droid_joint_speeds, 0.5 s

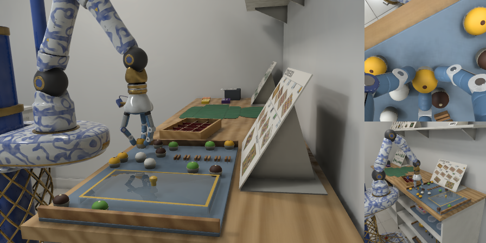R joints 13 17 1 129 0 34 -44, 399 -73 58, 1 0 -100, 85 53 1, 28, tips 0 -22 146, 19 11 146, -20 11 146. Torso joints 505. Base. Camera 729 -1019 307, -20 96 -19, 98 19 -4

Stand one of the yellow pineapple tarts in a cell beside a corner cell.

[-0.01, -0.03, 0.00, 0.00, 0.00, 0.03, 0.02, 0.91, 0.000, 0.000, 0.000, 0.000, 0.000, 0.000, 0.000, 0.000, 0.000, 0.000, 0.000, 0.000, 0.000]
